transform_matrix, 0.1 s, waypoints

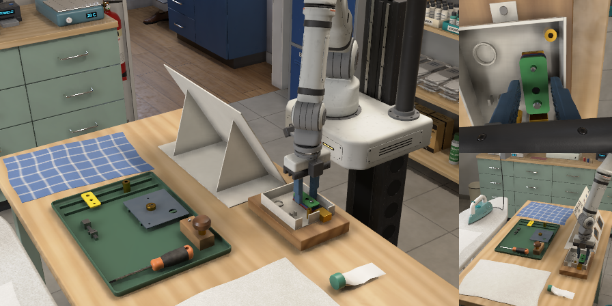R 353 245 65, 0 1 -100, -100 2 0, 35. Base. Camera 1240 1314 933, -46 -75 -47, -84 54 -2
matrix: -0.017 -1.000 0.000 0.353 -1.000 0.017 0.007 0.245 -0.007 0.000 -1.000 0.065; gripper: 0.035
base: 0.000 0.000 0.000

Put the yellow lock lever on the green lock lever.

matrix: -0.019 -1.000 -0.003 0.357 -1.000 0.019 0.010 0.242 -0.010 0.003 -1.000 0.116
base: 0.001 0.000 0.000
